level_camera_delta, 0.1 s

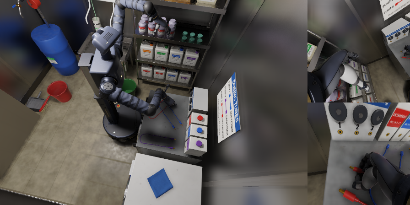R 231 1306 749, 28 91 30, 73 0 -69, 21, tips 16 22 106, 17 72 108, 6 43 74, -10 40 66, -21 39 60. L 90 779 1076, 0 100 0, -100 0 1, 96, tips 15 12 123, 21 -106 124, 4 -106 125, -13 -107 122, -28 -104 102. Base. Camera 1303, 3 87 49, 100 -4 0

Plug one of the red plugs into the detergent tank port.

R500500500500500500501t500500500i500500500r499500500l500500500 B500500500
